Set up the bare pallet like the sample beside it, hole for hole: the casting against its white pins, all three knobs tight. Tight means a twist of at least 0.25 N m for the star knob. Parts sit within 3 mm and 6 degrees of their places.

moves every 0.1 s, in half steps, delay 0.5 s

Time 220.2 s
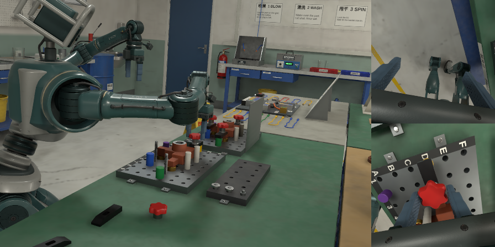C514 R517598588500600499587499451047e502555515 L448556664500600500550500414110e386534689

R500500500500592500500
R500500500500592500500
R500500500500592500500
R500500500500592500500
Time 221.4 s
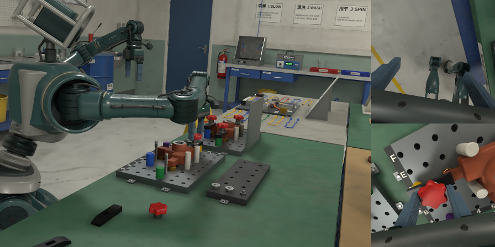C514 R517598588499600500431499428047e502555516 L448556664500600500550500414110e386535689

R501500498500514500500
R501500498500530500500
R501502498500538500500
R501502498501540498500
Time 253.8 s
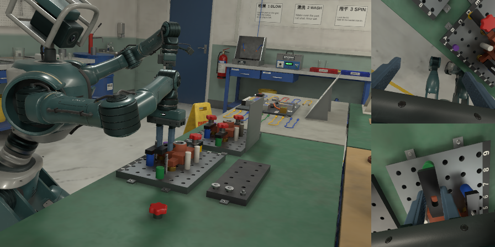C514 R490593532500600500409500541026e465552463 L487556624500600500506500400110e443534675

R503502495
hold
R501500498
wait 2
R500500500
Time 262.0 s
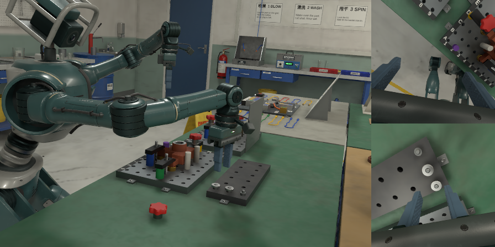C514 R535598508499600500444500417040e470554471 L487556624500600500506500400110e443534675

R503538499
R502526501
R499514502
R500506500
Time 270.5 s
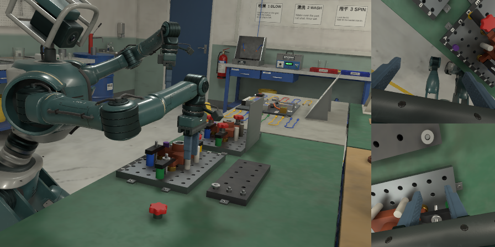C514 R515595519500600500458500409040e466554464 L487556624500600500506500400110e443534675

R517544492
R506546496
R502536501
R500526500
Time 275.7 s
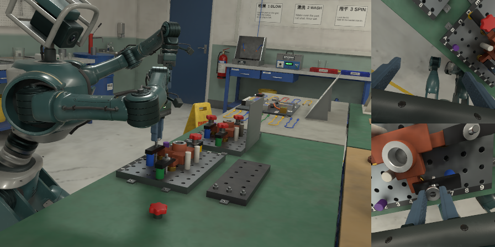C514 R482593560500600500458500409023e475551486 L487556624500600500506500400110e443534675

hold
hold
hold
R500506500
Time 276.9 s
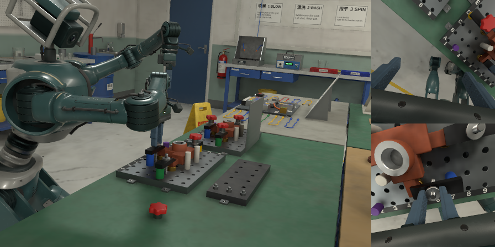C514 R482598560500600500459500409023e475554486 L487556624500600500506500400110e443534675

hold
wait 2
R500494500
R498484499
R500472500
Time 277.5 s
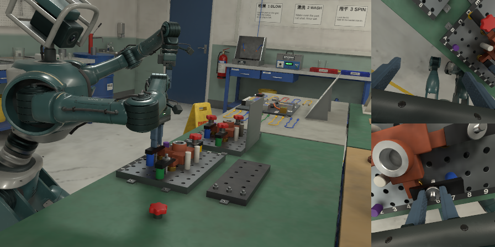C514 R482599560500600500459500409029e475554486 L487556624500600500506500400110e443534675

R501464503
R501468503
R499484502
R500496500
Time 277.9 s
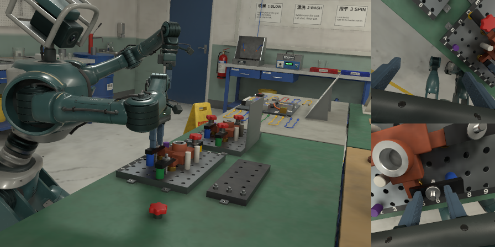C514 R482598560500600500459500409038e475554486 L487556624500600500506500400110e443534675

hold
hold
R503486479500500500524
R508472455e485468457
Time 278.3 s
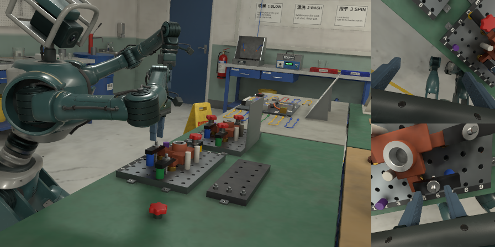C514 R482591560500600500459500409038e475551487 L487556624500600500506500400110e443534675

R511474430e474460434
R512484415
R511496406
R511504401
R510508399
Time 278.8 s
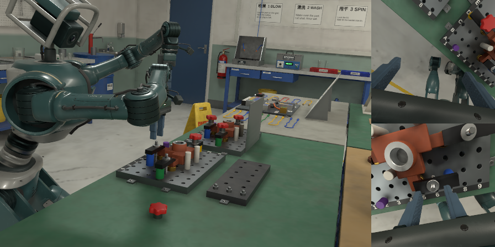C514 R483589558500600500459500409047e474548482 L487556624500600500506500400110e443534675

R509508396
R511508397
R512508400
R509512400
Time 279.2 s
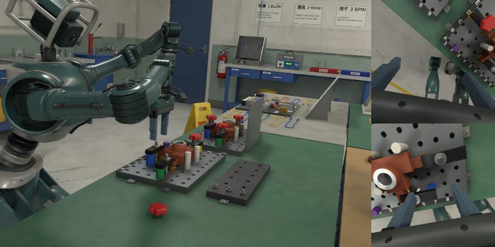C514 R485587539500600501459501409062e466547465 L487556624500600500506500400110e443534675

R507516401498502499500e436508448
R504520402498506499500e433506450
R501524403500510500500
R503528404500512500500
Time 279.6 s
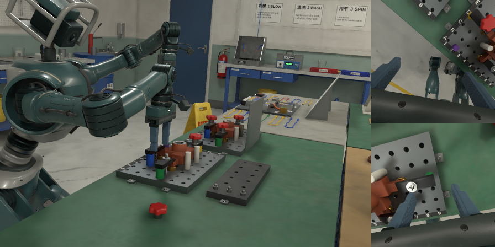C514 R487588517500600501459501409062e453551449 L487556624500600500506500400110e443534675

R504530407498512499500
R504530416498510499500
R502532430500508500500
R501538452499506502500
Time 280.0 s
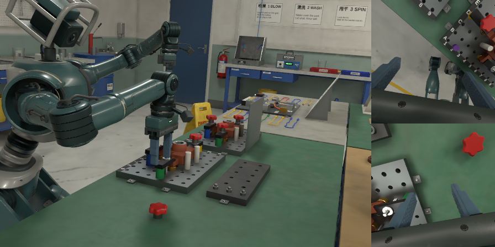C514 R488592495500600501456501410062e438553438 L487556624500600500506500400110e443534675

R500546471
R502550487498502499500
R502550496
R500542500
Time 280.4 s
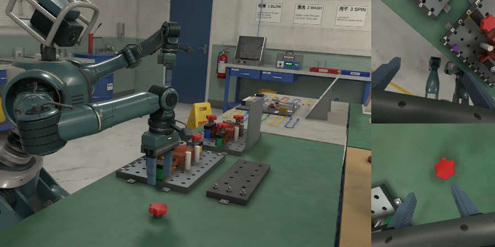C514 R489599476500600500449501414062e427556433 L487556624500600500506500400110e443534675

R500530500
R500516500
R500506500
R500502500
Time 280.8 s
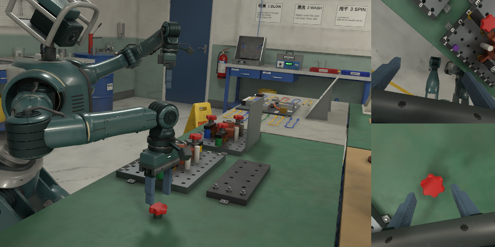C514 R489609471500600500447500415062e425558432 L487556624500600500506500400110e443534675

hold
hold
hold
R501500503500500500494
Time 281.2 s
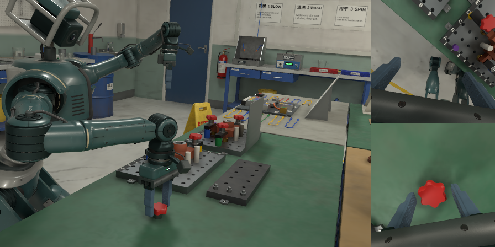C514 R489614471500600500447500415062e425558432 L487556624500600500506500400110e443534675

R501502503500500500490
hold
R502502501
R502502501500500500460
R500502500500500500460
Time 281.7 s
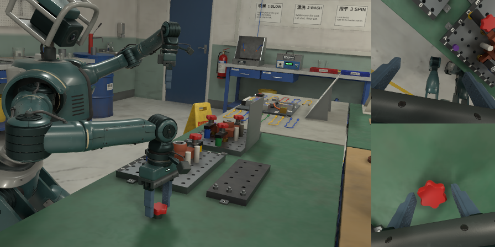C514 R489614471500600500447500415061e425558432 L487556624500600500506500400110e443534675

R500500500500500500490
R500500500500500500490
R500500500500500500490
hold
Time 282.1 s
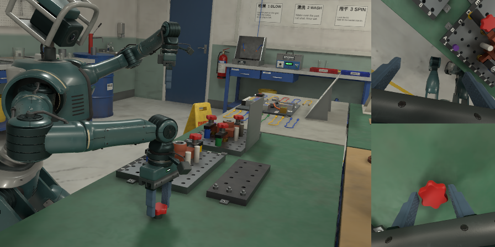C514 R490615471500600500447500415048e425558432 L487556624500600500506500400110e443534675

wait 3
R500490500
R500476500
R501458503
R501448507500498500500
R500448520500490500500
R497452534500478500500
R495460548500470500500
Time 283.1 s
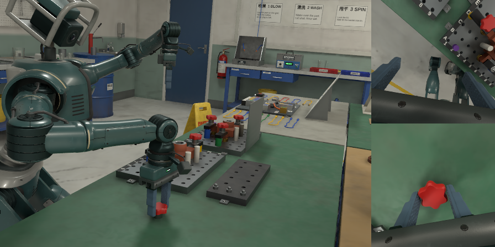C514 R490613471500600500447500415047e425558432 L487556624500600500506500400110e443534675

R492468558499466502500
R492472563500464500500
R493472565500464500500
R495472566500464500500
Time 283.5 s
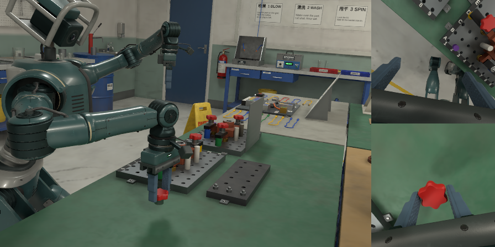C514 R490603474500600500451500413047e428556433 L487556624500600500506500400110e443534675

R496474564500464500500
R494476564502464501500e541484526
R494476564502464501500
R494476564500464500500
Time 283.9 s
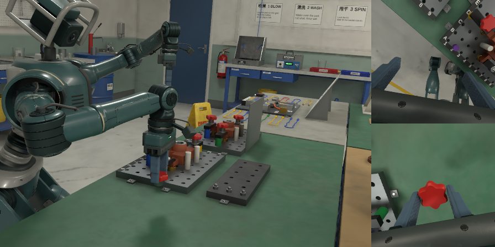C514 R488596487501600500475500403047e436555436 L487556624500600500506500400110e443534675

R494478564500464500500
R494480564500464500500
R495484562500464500500
R497488563500464500500
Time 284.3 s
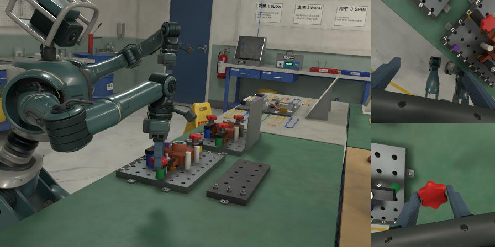C514 R487590501500600500502500400047e445553442 L487556624500600500506500400110e443534675

R497492563500464500500e537484544
R494494564500464500500e532472544
R494496564500464500500e530472545
R495496566500464500500e532482549
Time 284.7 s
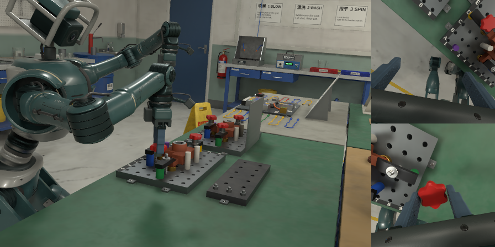C514 R486586515500600500529500404047e455551450 L487556624500600500506500400110e443534675

R495500566500464500500e534494554
R495500566502464501500e531496552
R493504565502464501500
R493502565501464498500
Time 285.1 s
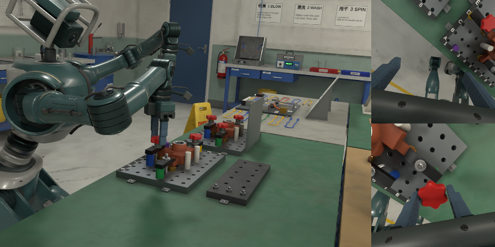C514 R485584528500600499554499416047e463546460 L487556624500600500506500400110e443534675

R493502565501466498500
R496502560500468500500
R498502552500470500500
R497508539500478500500
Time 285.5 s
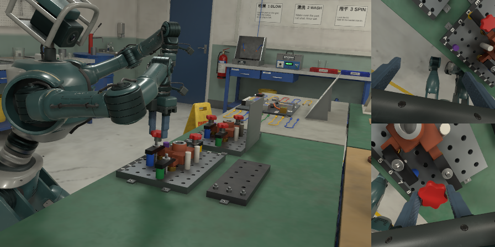C514 R484584543500600500575500434047e469545472 L487556624500600500506500400110e443534675

R498514523500488500500
R498520510500494500500
R499518502
R500512500
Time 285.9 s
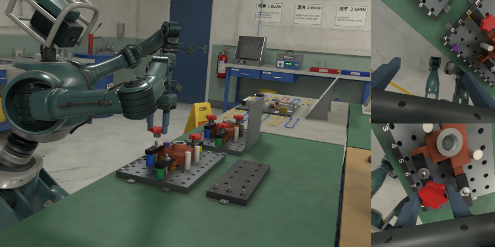C514 R483585556500600499589499455047e474545484 L487556624500600500506500400110e443534675

hold
R500502500
hold
hold
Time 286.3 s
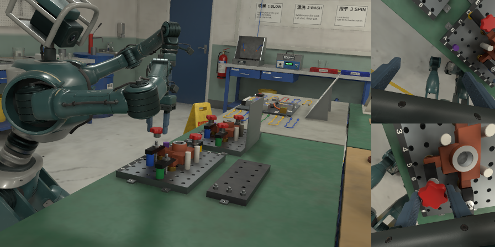C514 R482588561500600499593499463047e475547487 L487556624500600500506500400110e443534675

hold
R498500499
R499502497
R499504497
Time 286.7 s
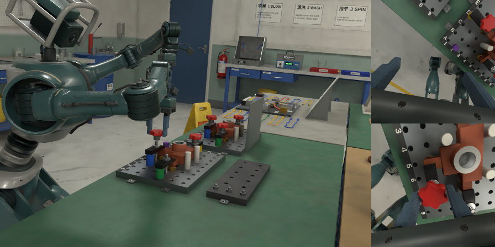C514 R482589561500600499593499463047e475547487 L487556624500600500506500400110e443534675

R499504497
R500506500
R500508500
R500508500
R500508500
R500508500
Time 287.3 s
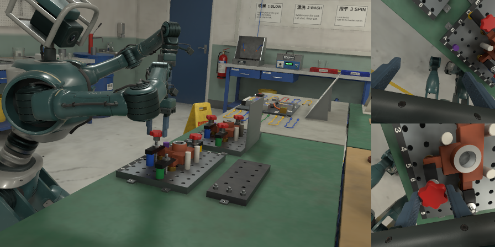C514 R482590560500600499593499463047e475548486 L487556624500600500506500400110e443534675

R500506500
R500504500
hold
hold
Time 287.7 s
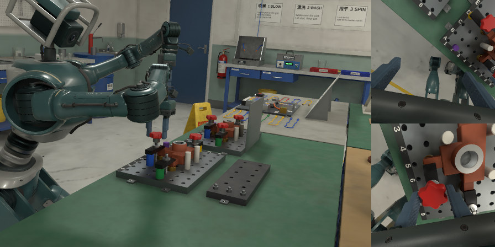C514 R482591560500600499593499462047e475548486 L487556624500600500506500400110e443534675

hold
hold
R500502500500524500500
R500502500500550500500
R500502500500576500500
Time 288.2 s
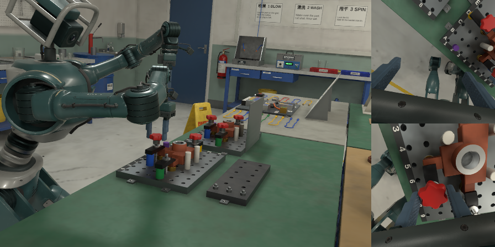C514 R482593560500600500593499462047e475549486 L487556624500600500506500400110e443534675

R500502500500598500500e497486496
R500502500500608500500
R500502500500608500500
R500502500501608498500
R500502500501608498500
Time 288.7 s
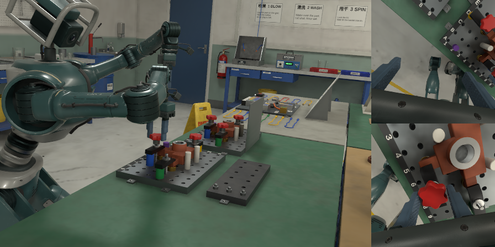C514 R482593560500600499575499434047e475548486 L487556624500600500506500400110e443534675

R500502500500608500500
R502502501500610500500
R500502500501610498500e497484496
R500502500501608498500e495482496
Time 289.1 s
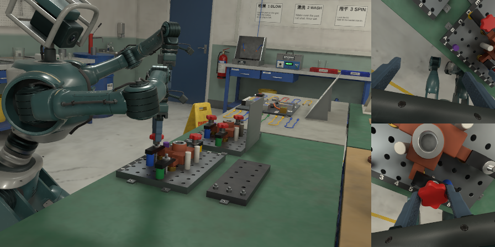C514 R482593560500600500505500400047e475546486 L487556624500600500506500400110e443534675

R500502500501608498500e497484496
R500502500501610498500e496488498
R500502500503608499500e496486498
R500502500501608498500e496486498
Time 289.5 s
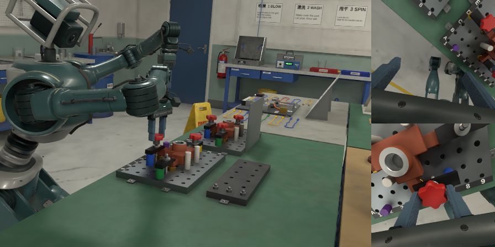C514 R482593560500600500431500428047e474543486 L487556624500600500506500400110e443534675

R500502500501608498500e496484498
R500502500501608498500e496484498
R500502500501608498500e496484500
R500502500501610498500e494484499
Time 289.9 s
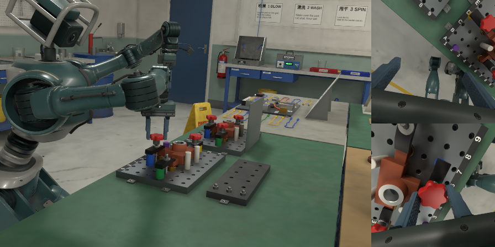C514 R482593560500600500400500500047e474540486 L487556624500600500506500400110e443534675

R500502500500610500500e494484499
R498502499500608500500e494482499
R498502499500608500500
R498502499500608500500
